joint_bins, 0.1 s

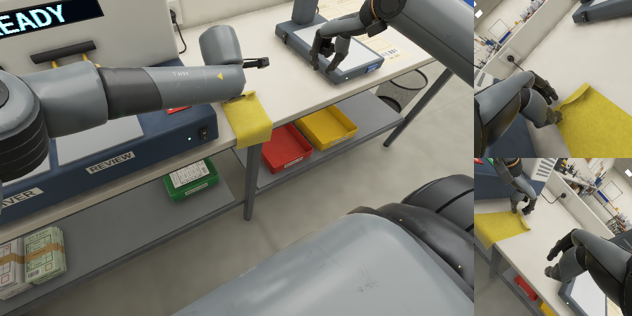R joints -25 78 35 118 87 -67 0, 469 -468 917, -1 0 -100, 97 26 -1, 4, tips 17 32 124, 25 61 125, 6 44 75, -13 40 67. L joints 99 3 -97 67 64 -55 82, 593 -253 826, 0 -1 -100, -95 30 -1, 24, tips 16 -26 124, 25 -67 125, 6 -67 125, -13 -41 67. Torso joints 529. Head -28 56. Camera 113 -34 1272, 49 -26 -83, -47 -88 0

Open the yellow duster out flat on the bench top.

128 128 128 128 128 128 128 10 128 128 128 128 128 128 128 128 128 128 128 128 128 128 128 128 128 128 128 65 128 128 128 128 128 128 128 128 128 128 128 128 127 128 128
